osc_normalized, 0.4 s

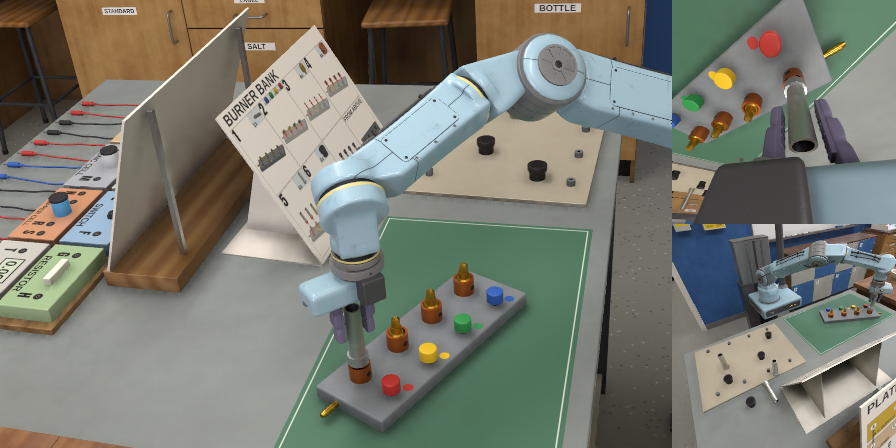R 595 401 110, 0 0 -100, 71 71 0, 31. Base. Camera 261 1320 860, 31 -80 -52, -95 -30 -11

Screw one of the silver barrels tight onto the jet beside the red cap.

[0.023, -0.007, -0.001, -0.002, 0.001, 0.466, 0.14, 0.000, 0.000, 0.000]
